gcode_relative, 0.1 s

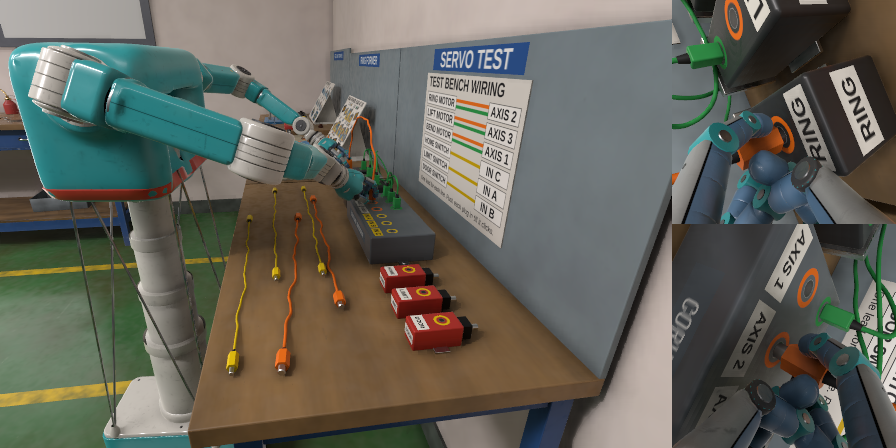R 574 46 909, 67 46 -58, 71 -19 67, 0, tips 0 26 79, 23 0 128, 0 15 124, 15 0 93. L 536 427 901, 71 -35 -61, -71 -38 -60, 0, tips 0 -26 79, 20 0 127, 0 -19 125, 15 0 93. Base. Camera 426 -950 1256, 5 92 -39, 100 -5 0

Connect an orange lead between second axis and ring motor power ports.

G4 P0
